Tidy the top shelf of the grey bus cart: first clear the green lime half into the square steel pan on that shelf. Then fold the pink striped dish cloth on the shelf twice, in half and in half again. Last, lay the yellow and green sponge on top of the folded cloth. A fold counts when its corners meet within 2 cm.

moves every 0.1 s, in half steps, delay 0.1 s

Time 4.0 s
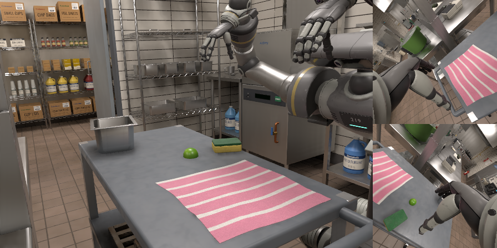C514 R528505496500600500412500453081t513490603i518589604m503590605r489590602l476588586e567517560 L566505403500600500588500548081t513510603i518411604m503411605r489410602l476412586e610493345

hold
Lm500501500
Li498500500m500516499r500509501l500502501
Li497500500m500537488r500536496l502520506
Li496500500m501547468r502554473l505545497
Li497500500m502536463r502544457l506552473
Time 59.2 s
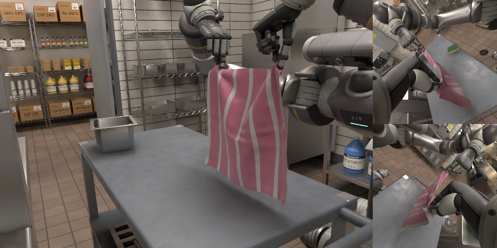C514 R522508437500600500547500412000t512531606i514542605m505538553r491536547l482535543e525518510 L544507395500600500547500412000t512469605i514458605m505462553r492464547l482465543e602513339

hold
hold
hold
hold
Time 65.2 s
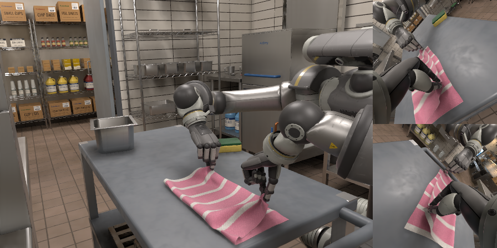C514 R513575430500600500547500412000t512531606i514542605m505538553r491536547l482535543e527548520 L538575389500600500547500412000t512469605i514458605m505462553r492464547l482465543e611550329

R502506501 L502506501
hold
hold
hold
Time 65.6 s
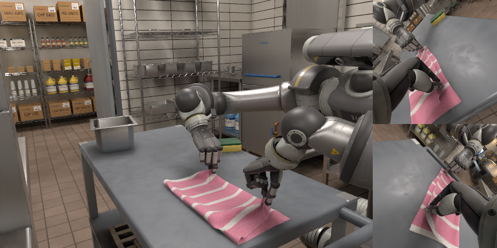C514 R514577431500600500547500412000t512531606i514542605m505538553r491536547l482535543e527549521 L538577389500600500547500412000t512469605i514458605m505462553r492464547l482465543e612551329

R501508502500496500500 L502506501500498500500
R502514501 L507514504500496500500
R502518501500496500500 L508518506500494500500
R502516501500496500500 L508516506
R501510504 L505510503500498500500
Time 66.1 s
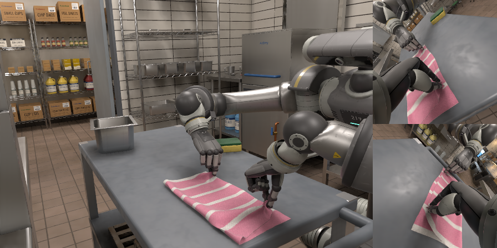C514 R515580431500600500549500413000t512531606i514542605m505538553r491536547l482535543e527550521 L539580390500600500550500413000t512469605i514458605m505462553r492464547l482465543e613552328

R501504502500498500500
hold
hold
R498498499 L499498502
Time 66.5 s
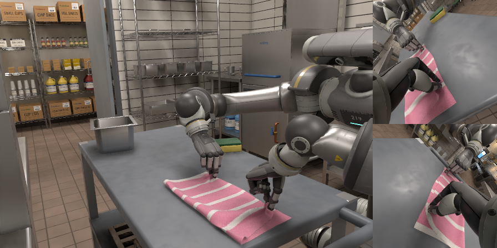C514 R515581432500600500551500414000t512531606i514542605m505538553r491536547l482535543e527551522 L540581390500600500550500414000t512469605i514458605m505462553r492464547l482465543e614553328

R494496500 L497496503
R492498500 L496498501
R494502500 L496502501
hold
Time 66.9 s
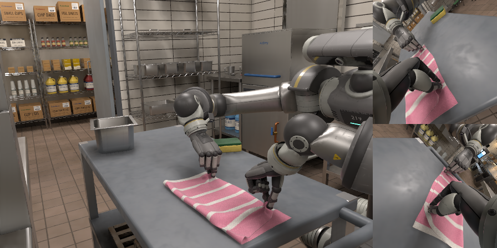C514 R514580432500600500551500414000t512531606i514542605m505538553r491536547l482535543e527551521 L540580390500600500550500414000t512469605i514458605m505462553r492464547l482465543e613553328

R498502501
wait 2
R499500502i503484493 L499500498t502481493i503516492
R497500505t502510496i501494497m500500502r500500501l500500501e502492506 L501500496t501491496i501507497m500500502r500500501l500500501
R497500505t501492499i499513501m500499506r500498506l501499504 L503500495t501508500i499488501m500501506r500501505l501501503
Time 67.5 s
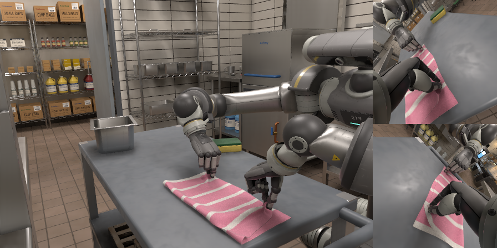C514 R513581432500600500551500414000t512531606i514542605m505538553r491536547l482535543e527551521 L539581391500600500550500414000t512469605i514458605m505462553r492464547l482465543e613553329

R497500505t501479499i499521500r500498505l501498505 L505500495t501521500i499477501m500500507l501502506
R498500507t501476499i499527499m500500504r500499507l501498505 L504500493t501524500i499473500m500500505r500501507l500501504
R495500505t500483499i499519499m500501503 L502500493t500517499i499481499
R497500505t500493500i500509500m500500504r500499502l500500502 L503500495t500507499i500492499m500501503r500501503l500500501
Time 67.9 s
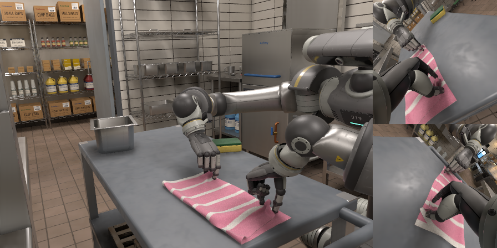C514 R513581433500600500551500414021t513515605i513561606m505537559r491534553l482533548e528550522 L540581389500600500550500414022t513485605i513438606m505463560r492466552l482467547e614553328

R497500505t500499500r500500501 L505500495l500500501
R497500505i500499500l500500501 L505500495
R495500505 L503500495l500500501
R495500505 L503500495
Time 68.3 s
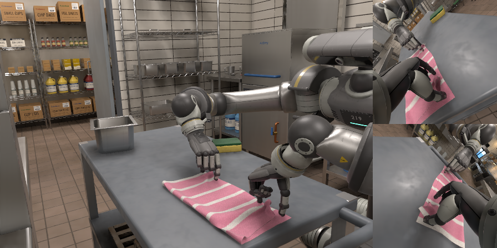C514 R512581434500600500551500414032t513509604i513570605m505537563r491534555l482533550e528550523 L541581388500600500550500414032t513492604i513430605m505464562r492466555l482467548e616553328

R498500507 L503500495
R497500505 L505500495l501500501
R497500505 L503500495
R497500505 L502500493
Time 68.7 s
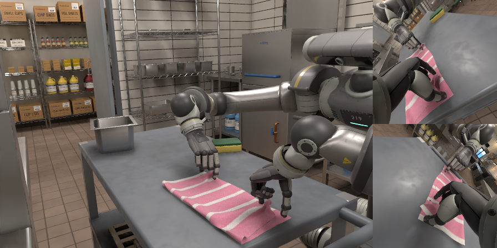C514 R511581435500600500551500414031t513509604i513569605m505537563r491534555l482532550e528550524 L542581387500600500550500414032t513492604i513430605m505464562r492466555l482467549e617553327

R497498505 L502500493
R497492503 L503492497
R499484502 L502484499
R501472502 L500472500
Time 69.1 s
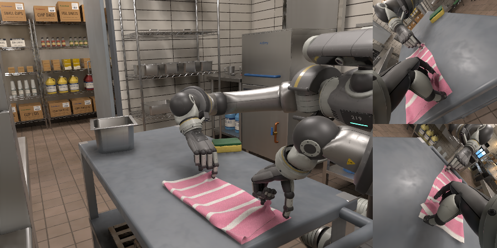C514 R511580436500600500551500414031t513509604i513569605m505537563r491534555l482532550e528550524 L542580386500600500550500414032t513492604i513430605m505464562r492466556l482467550e617553327

R500464500 L500462500e493476498
R499462498 L500462500
R500468500 L500468500
R500480500 L498480501
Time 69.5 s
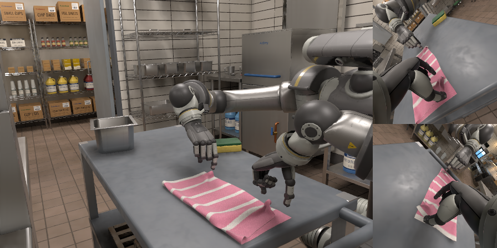C514 R511573436500600500551500414031t513509604i513569605m505537563r491534555l482532550e528548523 L542573386500600500550500414032t513492604i513430605m505464562r492466556l482467550e616549326

hold
hold
hold
R483500482 L494500510
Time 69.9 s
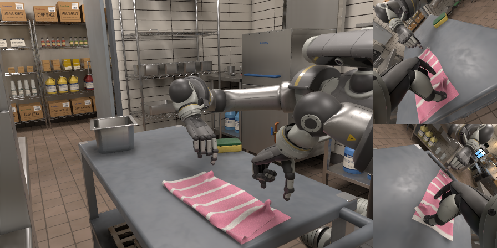C514 R511571436500600500551500414031t513509604i513569605m505537563r491534555l482532550e527547523 L542571386500600500550500414032t513492604i513430605m505464562r492466556l482467550e616548327

R463498462e482494455 L487500522
R445500442500498500500e474492428 L476502533500498500500
R437498426e473494408 L469500546
R451502410500498500500e476494397 L465502555500498500500
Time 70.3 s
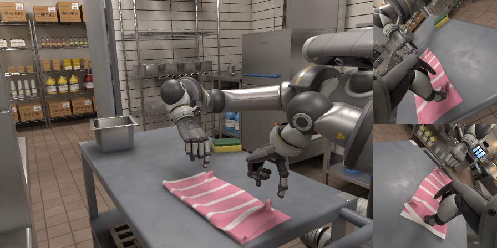C514 R503571429500600500551500414031t513509604i513569605m505537563r491534555l482532550e524546514 L539571390500600500551500414032t513492604i513430605m505464562r492466556l482467550e612548328

R475504399 L462506560500498500500
R505506397501498502500 L460506560500498500500
R530506403 L464506557
R533508423 L471506547
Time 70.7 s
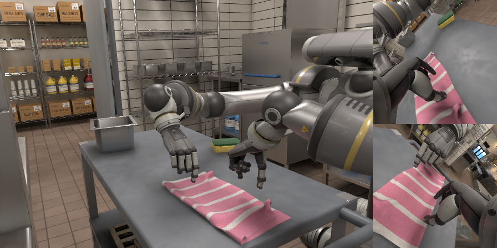C514 R497571408501600500553500415031t513509604i513569605m505537563r491534555l482532550e520545492 L531572403500600500552500415032t513492604i513430605m505464562r492466556l482467550e600548335

R527506445 L480504532500498500500
R513504472 L488502518
R506500490
hold
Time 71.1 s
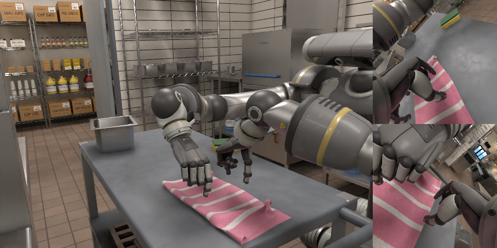C514 R503572396500600500553500415031t513509604i513569605m505537563r491534555l482532550e520546482 L527573410501600500553500415032t513492604i513430605m505464562r492466556l482467550e594548341

hold
R498516501e499502504 L499516498e505502497
R498532501e500510506 L500532500
R500540500e502516506 L500540500
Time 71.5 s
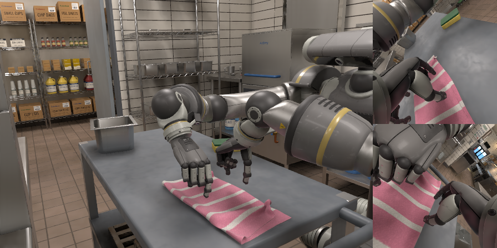C514 R503574396500600500553500415031t513509604i513569605m505537563r491534555l482532550e520546483 L527574410500600500553500415032t513492604i513430605m505464562r492466556l482467550e594548340

R500538500 L500538500
R501526502 L500526500
R501520502 L502518499
L500512500
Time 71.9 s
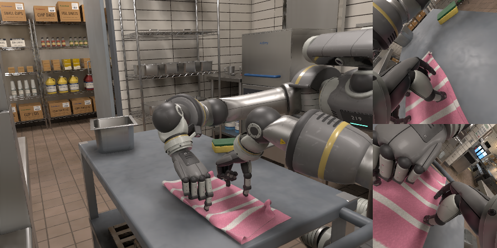C514 R503581396500600500553500415031t513509604i513569605m505537563r491534555l482532550e520550483 L527581410500600500553500415032t513492604i513430605m505464562r492466556l482467550e595551340

hold
L500506500500500500500t500499500i500501500
hold
Rt500502500i500498500 Lt500498500i500502500
Rt500505500i500495500 Lt500495500i500505500
hold
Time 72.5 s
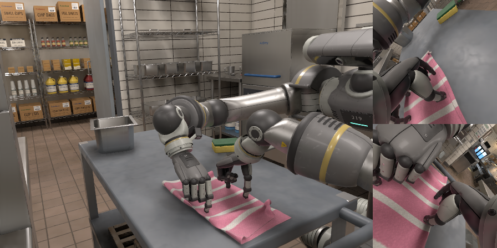C514 R503582396500600500553500415031t512509604i512569605m505537563r491534555l482532550e520550484 L527582410500600500553500415032t513491604i513430605m505464562r492466556l482467550e596552340

Rt500505500i500495500 Lt500495500i500505500
Rt500505500i500495500 Lt500495500i500505500
Ri500495500 Li500505500
Rt500504500 Lt500496500i500505500
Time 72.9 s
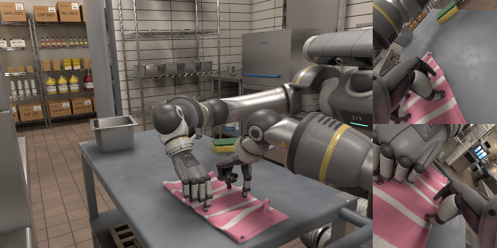C514 R503582396500600500553500415024t512514604i512564605m505537563r491534555l482532550e520550484 L527582410500600500553500415026t512487604i512434605m505464562r492466556l482467550e596552340

Rt500504500i500495500 Lt500496500i500505500
Rt500504500 Lt500496500i500505500
Rt500504500i500496500 Lt500496500i500505500
Rt500504500i500496500 Lt500496500i500505500
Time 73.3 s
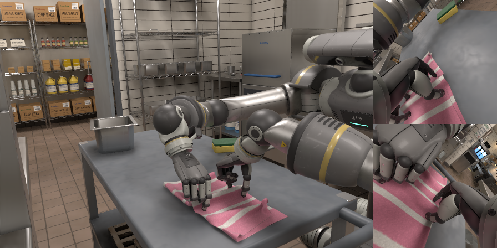C514 R503582396500600500553500415018t512517604i512560605m505537563r491534555l482532550e520550484 L527582410500600500553500415021t512484604i512438605m505464562r492466556l482467550e596552340

Rt500504500i500495500 Lt501496500i501506500
Rt500504500 Lt501496500i501506500
Rt500504500i500495500 Lt501496500i501506500
Rt501504500i501495500 L499506498t500496500i500506500
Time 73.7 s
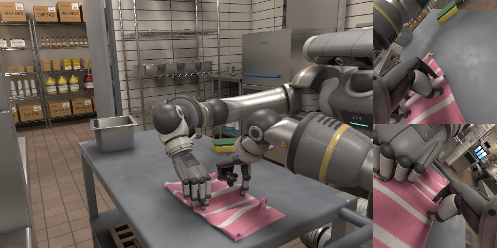C514 R503582396500600500553500415013t512521604i512556605m505537563r491534555l482532550e520550484 L527582410500600500553501415014t513480604i513444606m505464562r492466556l482467550e596552340

Rt501504500i501495500 Lt500496500i500506500
Rt500504500i500495500 Lt500496500i501506500
Rt500504500i500495500 Lt500496500i501506500
Rt500504500i500495500 Lt500496500i501507500
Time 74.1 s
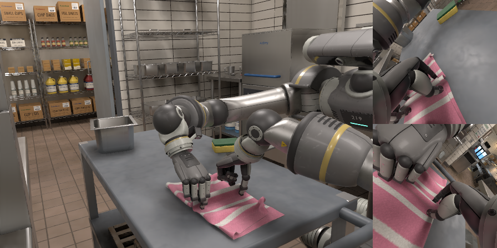C514 R503582396500600500553500415006t513525604i513551606m505537563r491534555l482532550e520550484 L527582410500600500553501415007t513476604i513450606m505464562r492466556l482467550e596552340

Rt500505500i501494500 Lt500495500i501507500
Rt500505500i501494500 Lt500495500i501507499
Rt500505500i501494499 Lt500495500i501508498
Rt500506500i501493498 Lt500495500
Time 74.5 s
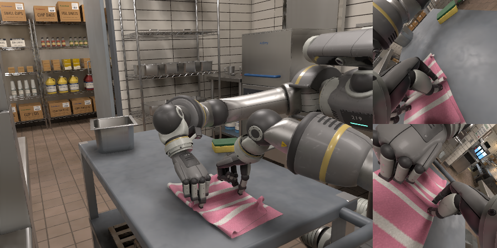C514 R503582396500600500553500415000t513529605i514546606m505537563r491534555l482532550e520550484 L527582410500600500553500415000t513472605i514456606m505464562r492466556l482467550e596552340

Rt500507500i501493498 Lt500498499i500503499
Rt500505499 Lt501491497i502509497m500500499r500500499
Rt500509497i501492497m500500499 Lt502486495i503515494m500500497r500500497l500500498
Rt501515495i502486495m500500497r500500498l500501498 Lt502483494i503517492
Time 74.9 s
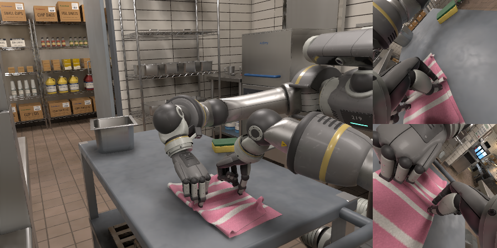C514 R503581396500600500553500415000t513530606i514544606m505537563r491534555l482532550e520550484 L527582410500600500553500415000t512472605i514457605m505464562r492466555l482467550e596552340

Rt502520493i504481492l501500498 Lm500500497
Rm500500497r500500497l501500498 Lm500500497r500500498l500500498
Rm500500497l501500498 Lr500500498
Rr500500498 Lm500500497r500500498l501500498
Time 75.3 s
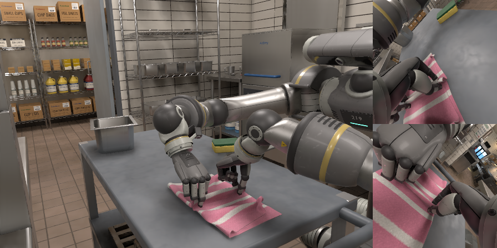C514 R503581396500600500553500415000t513531606i514543606m505537559r491534553l483533548e520550484 L527582410500600500553500415000t513471604i514458605m505464558r492467552l482467547e596552340

Rm500500497r500500498l500500498 Lr500500498l501499498
Rr500500498l500500498 Lm500500497r500500498
Rm500500497r500500498 Lr500500498l500500498
Rr500500498l500501498 Lr500499498l500500498
Rm500500498r500501498 Lm500499499
Rm500501498r500501498 Lm500499499l500499499
R498506501l500501499 L500504500r500499499
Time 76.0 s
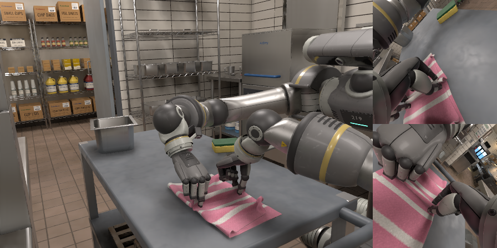C514 R503581396500600500553500415000t513531606i514543606m505537554r492534549l482534544e520550484 L527582410500600500553500415000t513471604i514458605m506463554r492466548l482466543e596552340

R497494503r500501499 L497492503m500499499
R495476505r500501499 L496474507
R492452510 L493452512r499499499
R492434515r500501499 L492436517
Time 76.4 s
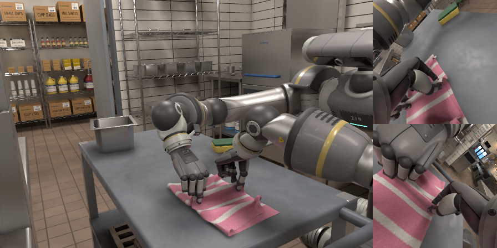C514 R502578397500600500553500415000t513531606i514543606m505538553r492535548l482535543e520549484 L526578411500600500553500415000t513471604i515458605m505462553r492465547l482465543e595551341

R489428520 L489428520
R485426521e497458505 L485426523r500499500e475452521
R482426524e499456504 L484424525e473448524
R483426527e499460504 L484424527e472452528
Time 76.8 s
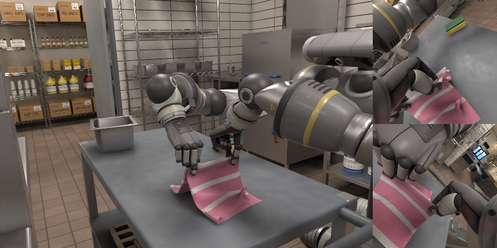C514 R499562401500600500553500415000t513531606i514543606m505538553r492536547l482535543e520542485 L523562415500600500553500415000t513471604i515458605m505462553r491464547l482465543e590543344

R483432527e501466502 L484432527e475458530
R483440523e502468499 L483440523
R488454518 L488454518
R493468512 L493468512
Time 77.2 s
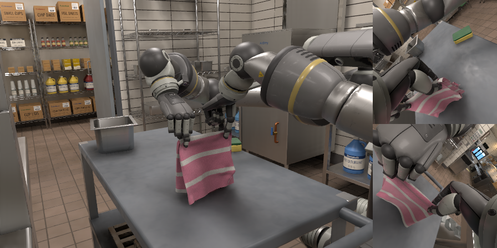C514 R496548407500600500553500415000t513531606i514543606m505538553r492536547l482535543e520534486 L520548421500600500553500415000t512471604i515458605m505462553r491464547l482465543e584533350

R495486505 L495486505
L496496501
hold
hold
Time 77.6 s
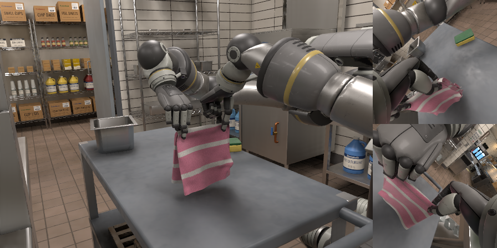C514 R495545408500600500553500415000t513531606i514543606m505538553r492536547l482535543e520531485 L519545422500600500553500415000t513471604i515458605m505462553r491464547l482465543e583530353

hold
hold
hold
hold
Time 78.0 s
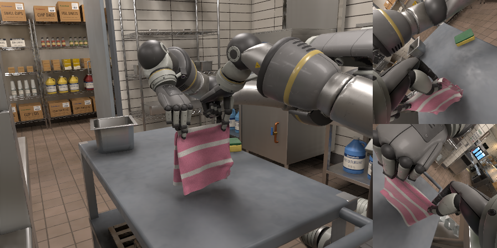C514 R495545408500600500553500415000t513531606i514543606m505538553r492536547l482535543e520531485 L519545422500600500553500415000t513471604i515458605m505462553r491464547l482465543e583530353

R500500500
hold
hold
hold
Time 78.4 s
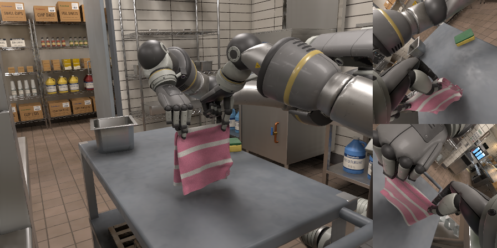C514 R495545408500600500553500415000t513531606i514543606m505538553r492536547l482535543e520531485 L519545422500600500553500415000t513471604i515458605m505462553r491464547l482465543e583530353

hold
hold
hold
hold
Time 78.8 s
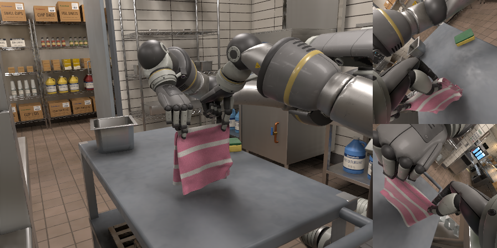C514 R495545408500600500553500415000t513531606i514543606m505538553r492536547l482535543e520531485 L519545422500600500553500415000t513471604i515458605m505462553r491464547l482465543e583530353

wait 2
R499502502 L499502504
R492514515 L492514517
R482528532 L482528534
R472542549 L474542549
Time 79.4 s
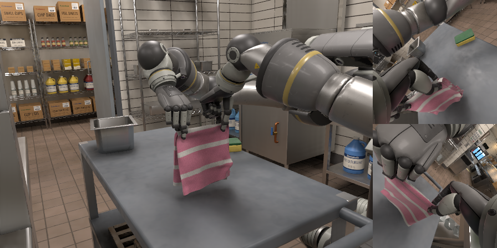C514 R495546409500600500553500415000t513531606i514543606m505538553r492536547l482535543e520532486 L518546423500600500553500415000t513471604i515458605m505462553r491464547l482465543e582531354

R468548558 L468550558
R467552561 L469554560
R469556560e504522545 L468556558e473518547
R468558558 L470558556
